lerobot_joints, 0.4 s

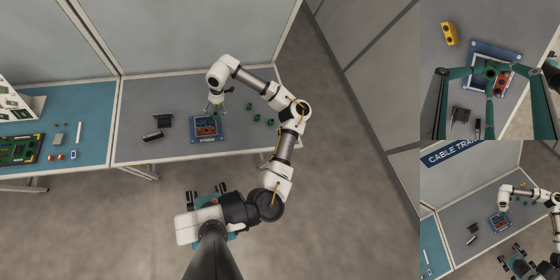R joints 100 42 -82 91 -86 102 70, 549 -158 150, 0 0 -100, -93 36 0, 29, tips 0 -19 199, 19 10 199, -20 10 199. Torso joints 305. Base. Camera 95 -22 944, 35 -8 -93, -23 -97 0
{"j1.pos": 99.6, "j2.pos": 42.3, "j3.pos": -81.5, "j4.pos": 91.0, "j5.pos": -85.9, "j6.pos": 102.4, "j7.pos": 70.3, "grip.pos": 16, "thumb_x.pos": 0.0, "thumb_y.pos": -19.1, "thumb_z.pos": 199.0, "index_x.pos": 18.8, "index_y.pos": 10.2, "index_z.pos": 199.4, "middle_x.pos": -19.5, "middle_y.pos": 9.9, "middle_z.pos": 199.5, "t1.pos": 305.0, "forward.pos": 0.0, "left.pos": 0.0, "turn_left.pos": 0.0}

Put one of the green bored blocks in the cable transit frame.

{"j1.pos": 99.0, "j2.pos": 31.5, "j3.pos": -81.4, "j4.pos": 88.8, "j5.pos": -86.0, "j6.pos": 101.4, "j7.pos": 65.9, "grip.pos": 8, "thumb_x.pos": 0.0, "thumb_y.pos": -17.7, "thumb_z.pos": 198.6, "index_x.pos": 10.6, "index_y.pos": 8.3, "index_z.pos": 197.3, "middle_x.pos": -10.2, "middle_y.pos": 8.2, "middle_z.pos": 197.0, "t1.pos": 305.0, "forward.pos": 0.0, "left.pos": 0.0, "turn_left.pos": 0.0}
